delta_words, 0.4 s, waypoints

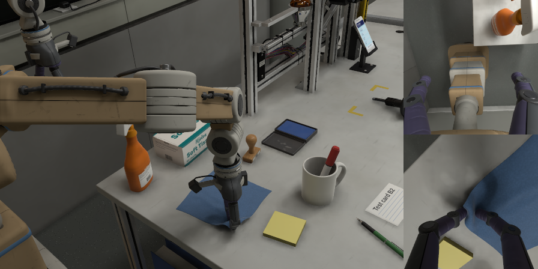R 10 677 652, 1 100 -1, -16 1 99, 12, tips 0 -14 146, 0 15 146. L -381 420 827, 0 100 0, 75 0 -66, 126, tips 0 75 146, 0 -74 147. Camera 693, -5 55 83, 100 9 0

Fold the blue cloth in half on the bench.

R left 1 down 2 away 1 tipaway 0 close 12t500508500i500492500 L right 0 tipaway 0
